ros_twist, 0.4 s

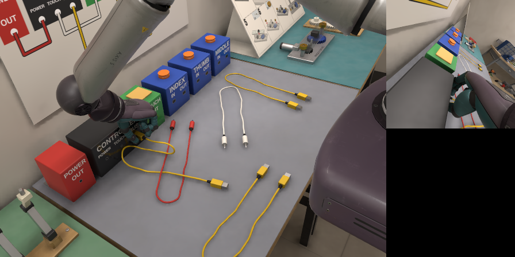R 598 85 850, 2 -6 -100, 1 -100 6, 19, tips 15 30 124, 24 64 126, 6 64 125, -10 40 66, -21 39 59. Base. Camera 43 451 1394, 55 -54 -64, -75 -66 -8

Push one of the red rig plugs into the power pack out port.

twist: {linear: {x: -0.066, y: -0.021, z: 0.072}, angular: {x: 0.04, y: -0.07, z: -0.07}}
gripper: {position: 0.018}
thumb: {thumb_x: 0.000, thumb_y: 0.000, thumb_z: 0.000}
index: {index_x: 0.000, index_y: 0.000, index_z: 0.000}
middle: {middle_x: 0.000, middle_y: -0.003, middle_z: 0.000}
ring: {ring_x: 0.000, ring_y: 0.000, ring_z: 0.000}
little: {little_x: 0.000, little_y: 0.000, little_z: 0.000}
cmd_vel: {linear: {x: 0.000, y: 0.000}, angular: {z: 0.000}}
